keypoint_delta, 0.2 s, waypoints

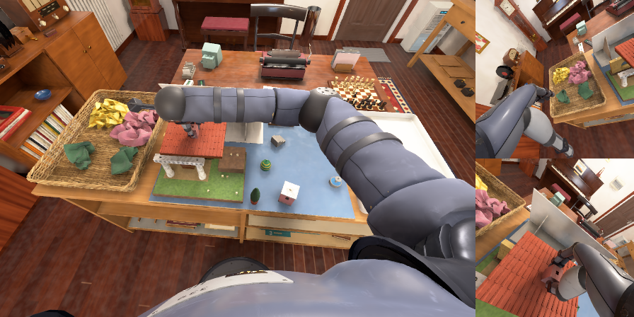R -143 458 418, -1 100 1, 9 -1 100, 20, tips 14 28 124, 23 63 126, 6 64 125, -10 43 56, -22 42 51. L -523 241 177, 0 100 0, 20 0 -98, 96, tips 15 12 123, 21 -106 124, 4 -106 125, -13 -107 122, -28 -104 102. Base. Head -11 56. Camera 705, 0 83 56, 100 0 0

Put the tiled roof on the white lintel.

R462504501501500515498500485t502521493i498488496m500491497r500500500l500500500 L500500500500500500500500500 B500500500
